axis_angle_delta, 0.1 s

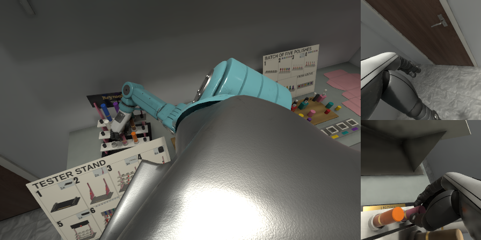R 437 -404 122, 15 -1 -99, 27 96 3, 12, tips 15 34 124, 21 61 125, 4 60 125. L 443 235 552, 0 0 -100, -100 0 0, 96, tips 15 12 123, 21 -106 124, 4 -106 125. Base. Head -71 50. Camera 47 -73 750, 21 -61 -76, -95 -32 0

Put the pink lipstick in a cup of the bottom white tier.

right position: 0.0 0.0 0.0; gripper: 0.0; thumb: 0.0 0.1 0.0; index: 0.0 -0.1 0.0; middle: 0.0 -0.1 0.0
left position: 0.0 0.0 0.0
base: 0.0 0.0 0.0
